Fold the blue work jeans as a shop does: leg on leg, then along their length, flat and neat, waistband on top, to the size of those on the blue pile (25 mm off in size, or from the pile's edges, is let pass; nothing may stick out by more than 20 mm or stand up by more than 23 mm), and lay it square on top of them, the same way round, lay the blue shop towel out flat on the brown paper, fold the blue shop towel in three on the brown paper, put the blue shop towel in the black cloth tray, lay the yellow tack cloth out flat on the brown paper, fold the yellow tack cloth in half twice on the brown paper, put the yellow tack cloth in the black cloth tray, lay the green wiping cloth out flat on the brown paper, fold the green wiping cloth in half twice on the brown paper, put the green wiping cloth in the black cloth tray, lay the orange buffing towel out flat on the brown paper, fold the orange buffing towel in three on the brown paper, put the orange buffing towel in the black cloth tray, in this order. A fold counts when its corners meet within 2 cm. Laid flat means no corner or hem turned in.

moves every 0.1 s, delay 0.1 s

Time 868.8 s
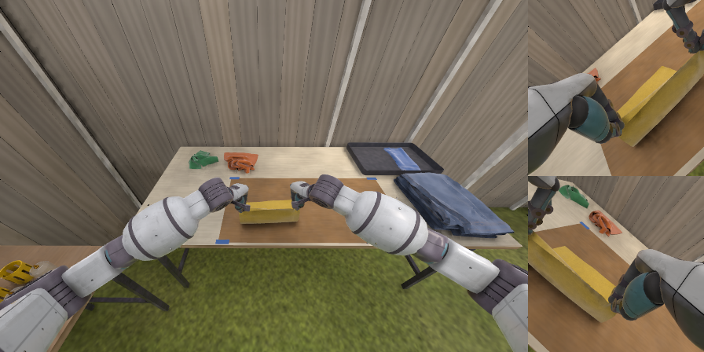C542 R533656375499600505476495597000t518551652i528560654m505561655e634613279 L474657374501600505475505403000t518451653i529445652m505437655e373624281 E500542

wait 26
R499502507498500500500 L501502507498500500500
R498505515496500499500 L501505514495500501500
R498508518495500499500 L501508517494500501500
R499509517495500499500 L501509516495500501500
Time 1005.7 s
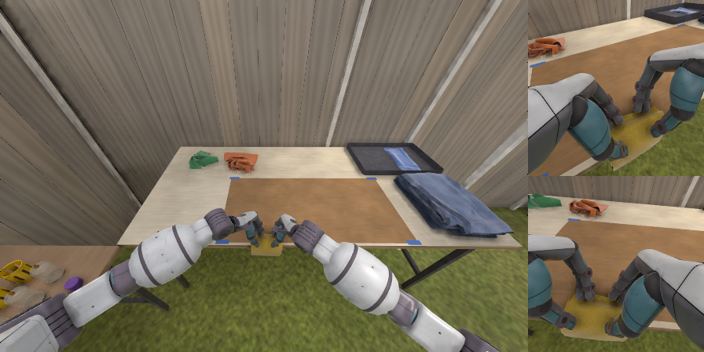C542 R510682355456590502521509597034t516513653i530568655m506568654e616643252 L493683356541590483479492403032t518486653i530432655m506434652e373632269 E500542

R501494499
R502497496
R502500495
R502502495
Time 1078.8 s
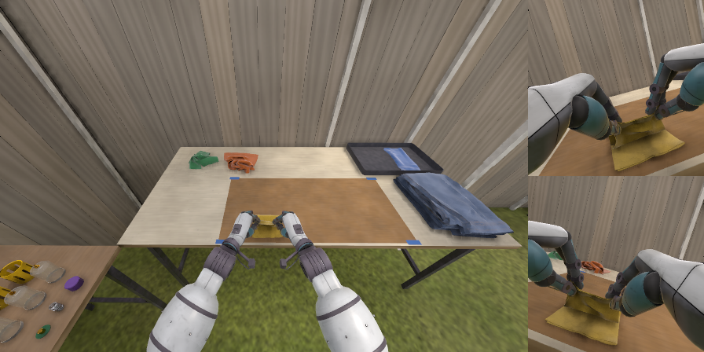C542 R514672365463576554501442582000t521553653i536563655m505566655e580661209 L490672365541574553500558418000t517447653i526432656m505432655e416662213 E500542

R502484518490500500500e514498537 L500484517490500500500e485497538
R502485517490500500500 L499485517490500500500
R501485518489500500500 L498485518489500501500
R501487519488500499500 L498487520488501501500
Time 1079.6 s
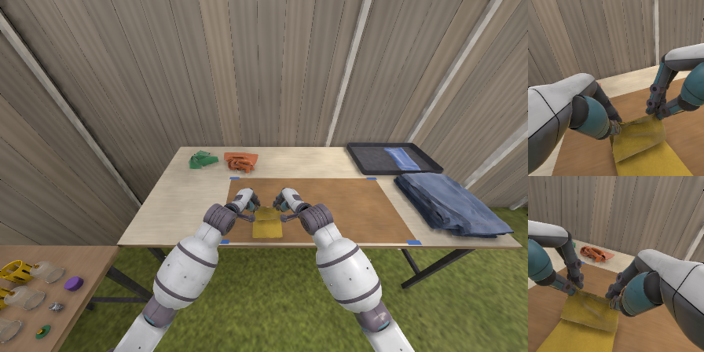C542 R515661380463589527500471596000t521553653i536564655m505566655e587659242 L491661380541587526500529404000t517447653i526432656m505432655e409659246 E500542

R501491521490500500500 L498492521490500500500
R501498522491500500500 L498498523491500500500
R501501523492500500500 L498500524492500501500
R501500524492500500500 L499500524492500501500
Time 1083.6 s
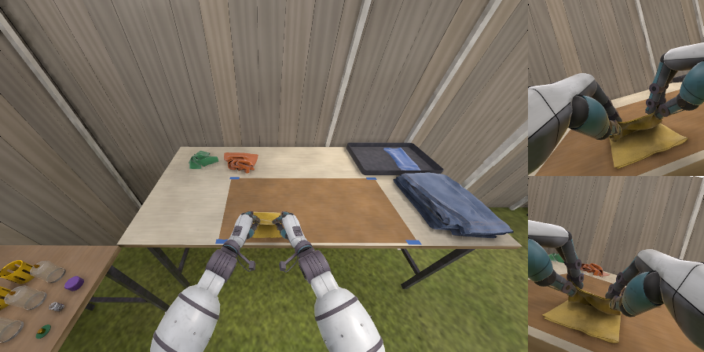C542 R514675366463571560500436577000t521553653i536564655m505566655e579661208 L490676366541570558499564423000t517447653i526433656m505433655e417662212 E500542

hold
hold
hold
hold
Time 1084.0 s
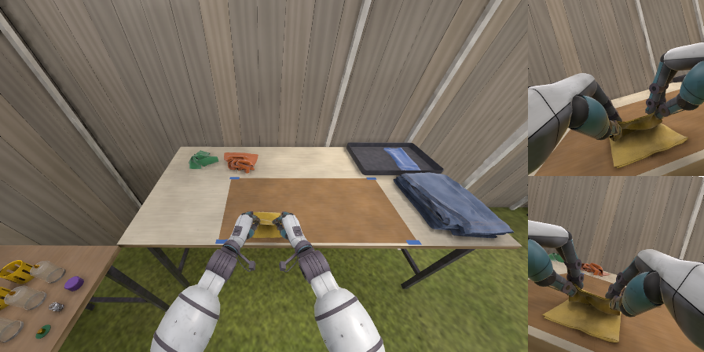C542 R514676366463571560500436577000t521553653i536564655m505566655e579661208 L490676366541570558499564423000t517447653i526432656m505433655e417662212 E500542

hold
hold
hold
hold
hold
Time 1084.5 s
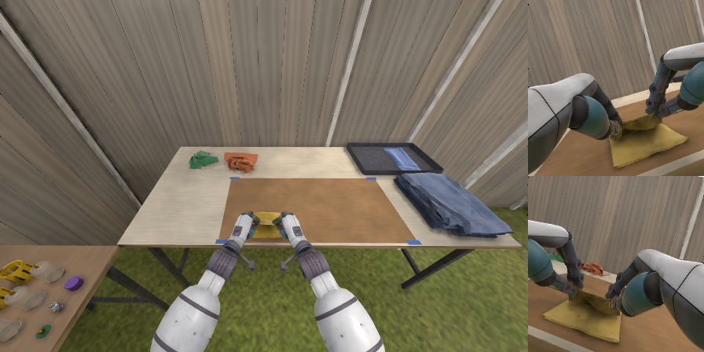C542 R514676366463571560500436577000t521553653i536564655m505566655e579661208 L490676366541570558499564423000t518448654i526432656m505433655e417662212 E500542

hold
hold
L498501499
hold
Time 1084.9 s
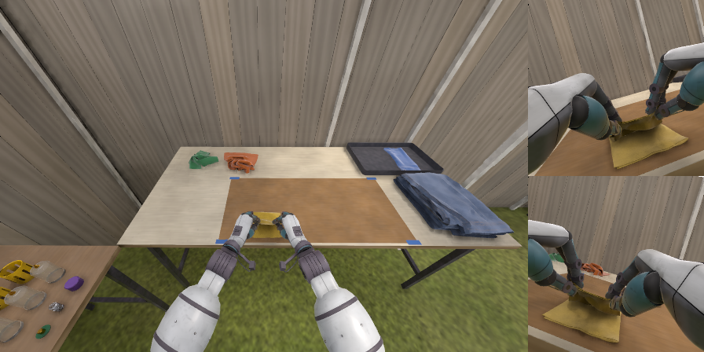C542 R514676366463571560500436577000t521553653i536564655m505566655e579661208 L490676366541570558499564423000t518448654i526432656m505433655e417662212 E500542

hold
hold
hold
hold
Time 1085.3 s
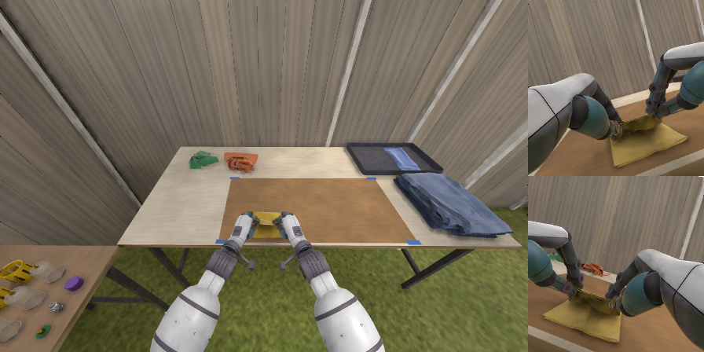C542 R514676366463571560500436577000t521553653i536564655m505566655e579661208 L490676366541570558499564423000t518448654i526432656m505433655e417662212 E500542

hold
hold
hold
hold
hold
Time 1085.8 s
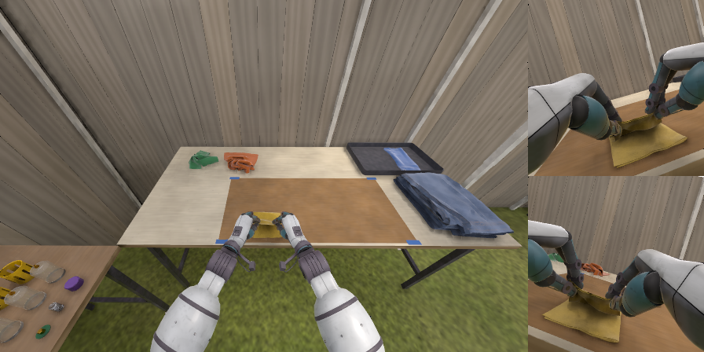C542 R514676366463571560500436577000t521553653i536564655m505566655e579661208 L490676366541570558499564423000t518448654i526432656m506433655e418662212 E500542

hold
hold
hold
hold
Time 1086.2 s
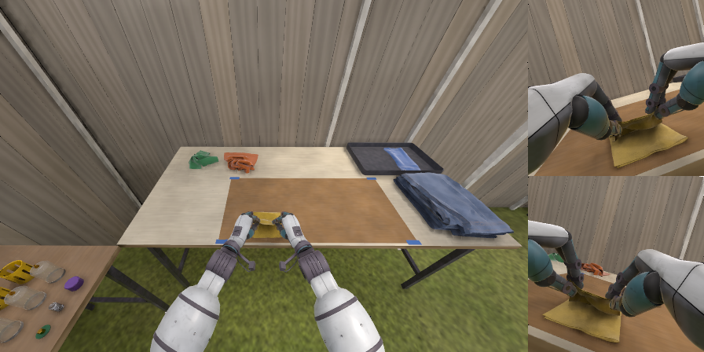C542 R514676366463571560500436577000t521553653i536564655m505566655e579661208 L490676366541570558499564423000t518448654i526432656m506433655e417662212 E500542

hold
hold
hold
R500500500 L500500500
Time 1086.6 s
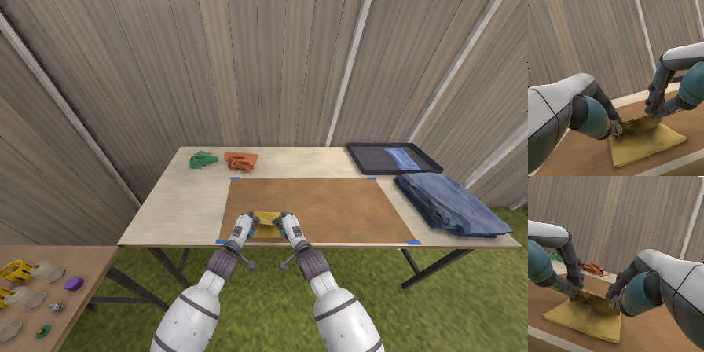C542 R514676366463571560500436577000t521553653i536564655m505566655e579661208 L490676366541570558499564423000t519448654i526432656m506434655e418662212 E500542

hold
hold
L501500500
hold
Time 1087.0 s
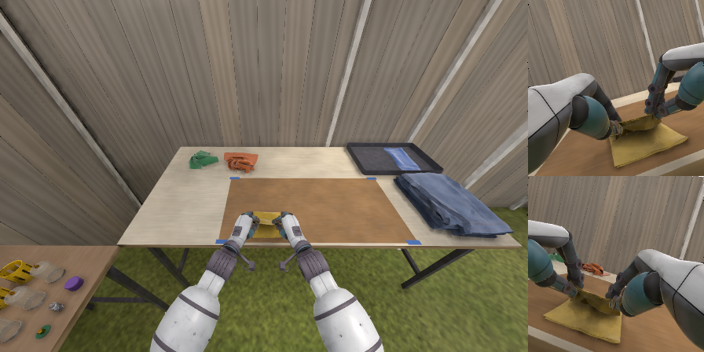C542 R514676366463571560500436577000t521553653i536564655m505566655e578661208 L490676366541570558499564423000t519449654i525432656m506434655e417662212 E500542

L500501500
hold
hold
hold
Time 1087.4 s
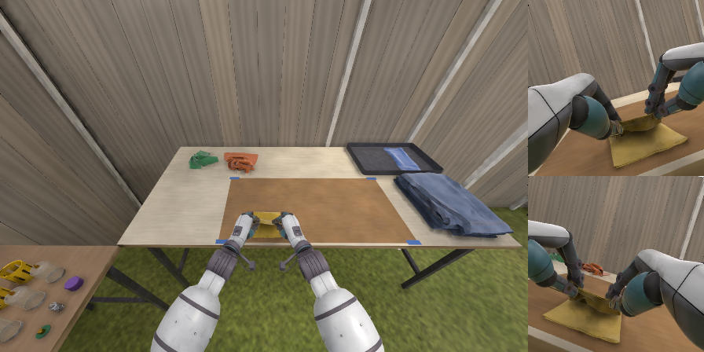C542 R514676366463571560500436577000t521553653i536564655m505566655e578661208 L490676366541570558499564423000t520449654i525432656m506435654e418662212 E500542

hold
hold
L499500500
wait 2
R501503497501500500500 L499503497501500500500
R501506495502500500500 L499505495502500500500
R500507493502500500500 L499506493502500500500
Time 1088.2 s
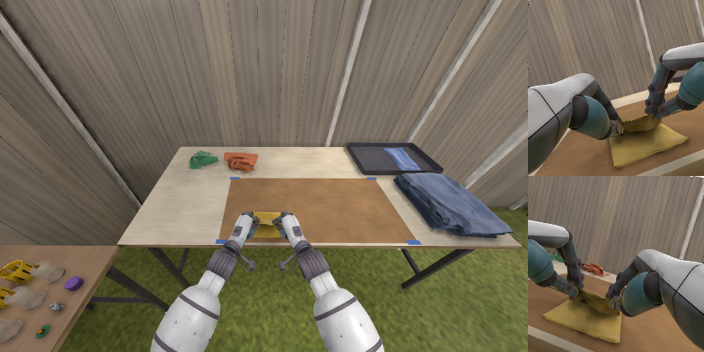C542 R514676365463571560500435576000t521553653i536564655m505566655e578661207 L490677366541570559499565424000t520449654i525432656m506435654e418662211 E500542

R500506493502500500500 L499505494502500500500
R501507493502500500500 L499506494503500500500
R501507493503500500500 L500506494503500500500
R501508493503500500500 L500506494502500500500
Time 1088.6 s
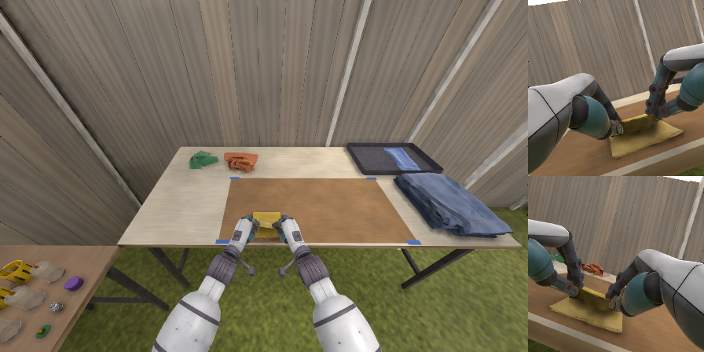C542 R514679363463569562501433574000t521553653i536564655m505566655e576661204 L490679363541568561499567426000t521449654i525432656m506435654e420662207 E500542

R501507493 L499505495502500500500
R500504495502499500500 L499504496502500500500
hold
R501501499500500500500
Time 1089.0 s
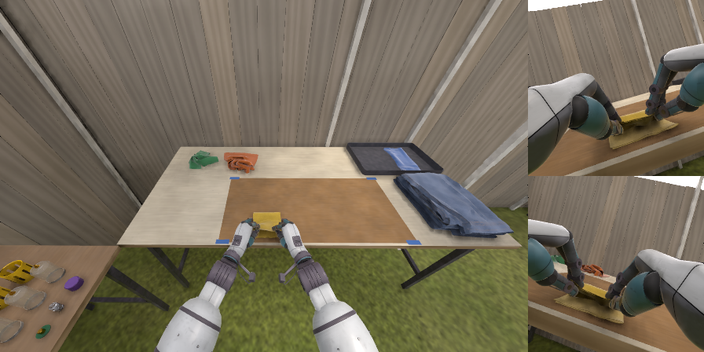C542 R514681360463567564500431572000t521553653i536564655m505566655e575661200 L490681361541566563499569428000t521449654i525432656m506435654e422662204 E500542

L499500500
hold
hold
R501501498 L498500497
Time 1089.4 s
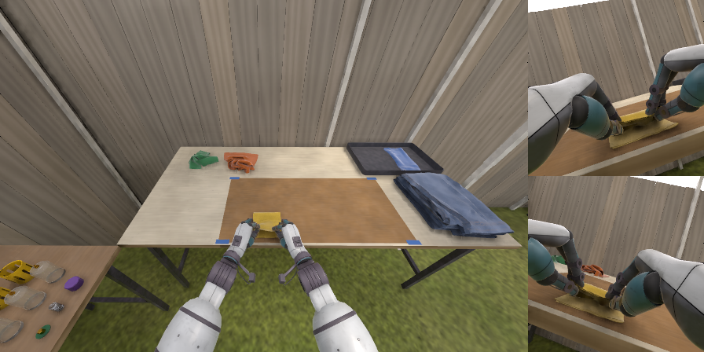C542 R514681360463567564500431572000t521553653i536564655m505566655e575661200 L490681361541566563499569428000t521449654i525432656m506435654e422662204 E500542

R501503496 L497501495
L497501496
hold
hold
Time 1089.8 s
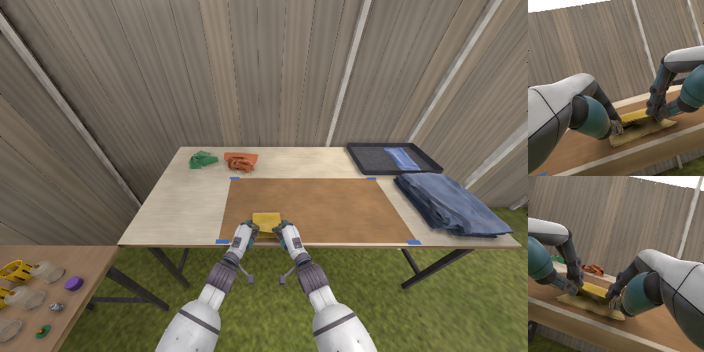C542 R514682359463567565500431572000t521553653i536564655m505566655e574661199 L490681360541566563499569428000t521449654i525432656m506435654e421661203 E500542

hold
Rt503523490i493483493m501491496 Lt503473489i504521492m500506497
Rt502511495i494492496m501498498 Lt502486494i504512495m500500498
Rt501495499i495505499m501505499 Lt500502498i503499498m500493500
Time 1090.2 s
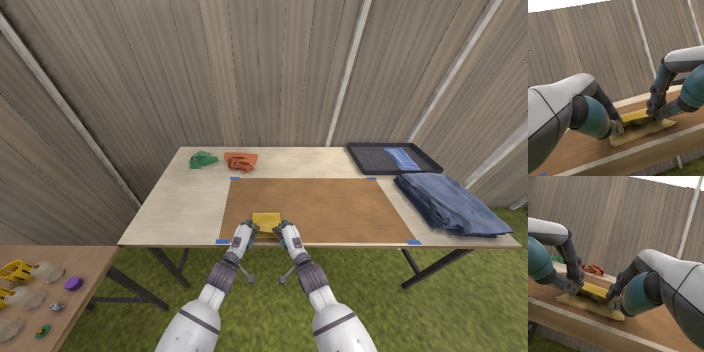C542 R514682359463567565500431572000t520553653i534564656m505565655e574661199 L489681360541566563499569428000t522449654i529432656m506436653e421661203 E500542

Rt501489501i498511501m501508500 Lt499510499i499490500m500490501
Rt501488501i498512500m500508500 Lt500511500i499494499m500490502
Rt501490501i498507499 Lm500495501
Rt500497500i499501498m500502500 Lt500503500i500500499m500499500
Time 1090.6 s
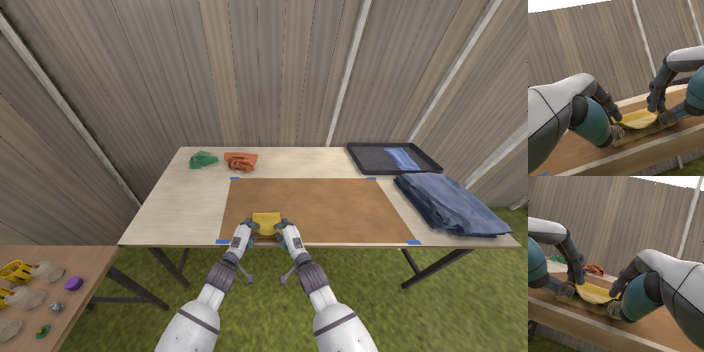C542 R514682359463567565500431572012t521543653i530576656m506574654e575660199 L489681360541566563499569428011t521457653i529425655m506426654e421661202 E500542

Ri500498499
Rt500501500 Lt500499500
Ri500499500
Ri500499500
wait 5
R500499495t500497500i500504500m500503500 L500499495t500504500i500497500m500496500
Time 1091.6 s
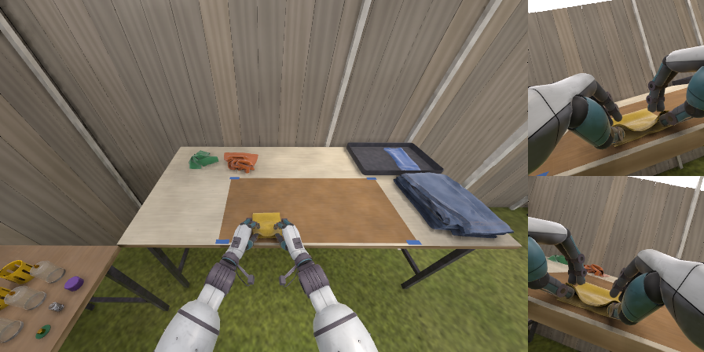C542 R514682359463567564500431572013t521542653i530574654m506575654e575660199 L489681360541566563499569428012t521458653i530425654m506426654e421661202 E500542

R500498491t500494500i500506500m500506500 L500498490t500506500i500494500m500494500
R500498489m500505500 L500498488
R500497489 L500498488
R500498489 L500497489
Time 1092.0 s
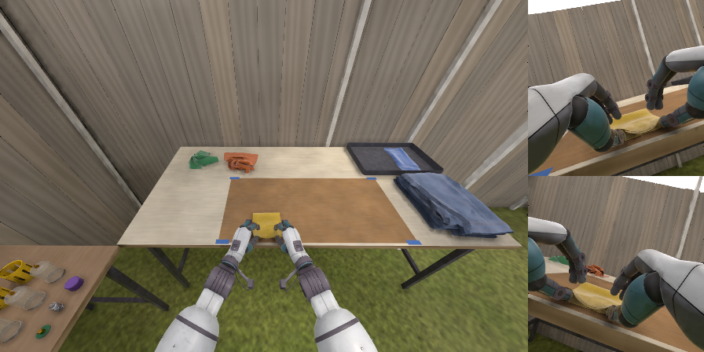C542 R514681356463567564500431572023t521536653i530580654m506580654e575660196 L489681356541566563499569428023t521464653i530420654m506420654e421660199 E500542

R500498490 L500497490
R500498490 L500498490
R500498489 L500498489
R500497489 L500498489
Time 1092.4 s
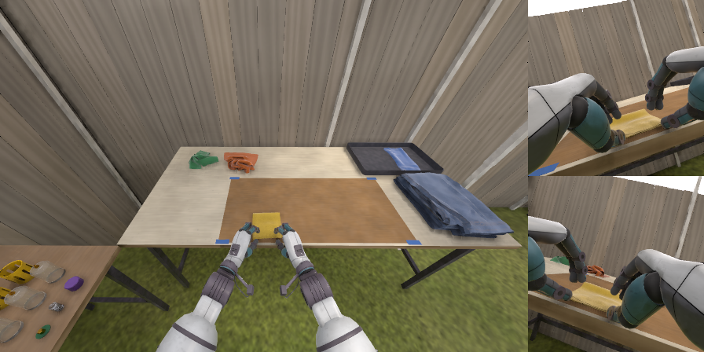C542 R514680351463567564500431572024t521536653i530580654m506580654e575658191 L489679351541566563499569428024t521464653i530420654m506420654e421659194 E500542

R500497490501500500500 L500498489
R500499489 L499498490501500500500
R500499489502500500500 L499499490502500500500
R501499489503500500500 L499500489502500500500
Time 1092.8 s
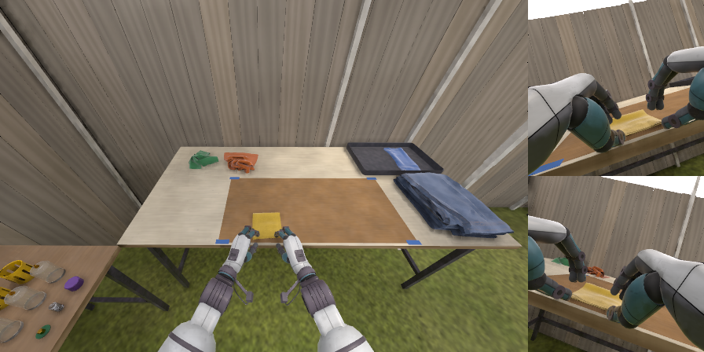C542 R514679346463566565500430571024t521536653i530580654m506580654e574657186 L489678346541565564499570429024t521464653i530420654m506420654e421658190 E500542

R501499489 L498499489503500500500
R501499489502500500500 L498499489
R502499489502500500500 L499500489502500500500
R502500489502500500500 L499499489502500500500
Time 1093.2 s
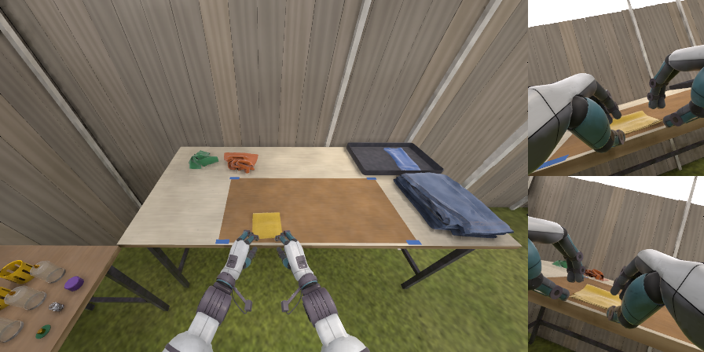C542 R515679341463564567500428569024t521536653i530580654m506580654e573655181 L488678342541563566499572431024t521464653i530420654m506420654e422656184 E500542

R501499491502500500500 L499499490502500500500
R501500494 L500499494
hold
hold
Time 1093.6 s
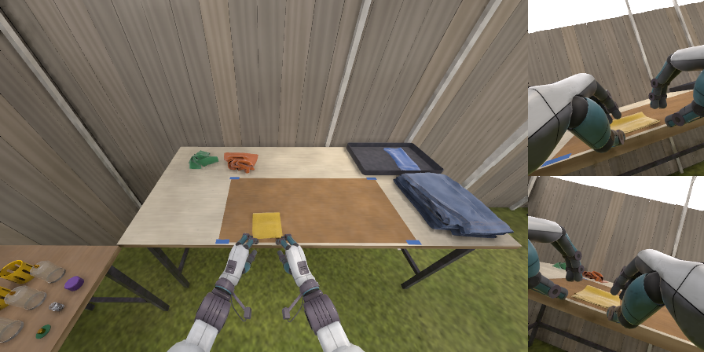C542 R515678338464563569500426567024t521536653i530580654m506580654e573653177 L488677338541561567499574433024t521464653i530420654m506420654e423654180 E500542

hold
hold
hold
hold
hold
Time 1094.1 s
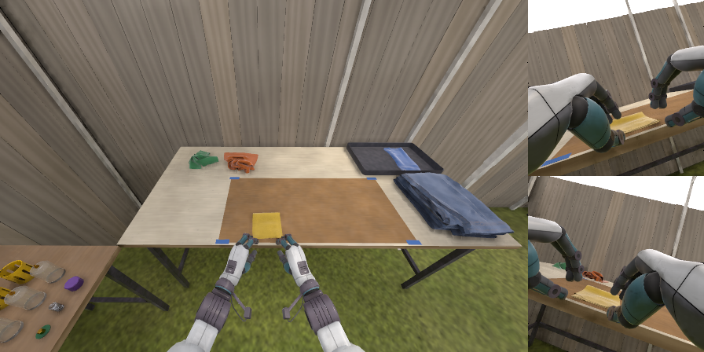C542 R515678338463563569500426567024t521536653i530580654m506580654e573653177 L488677338541562567499574433024t521464653i530420654m506420654e423654179 E500542

hold
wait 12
R498505497503500500500 L501505497503500500500
R496510494506499501500 L503511494506500500500
R495513492506499501500 L504513492506499500500
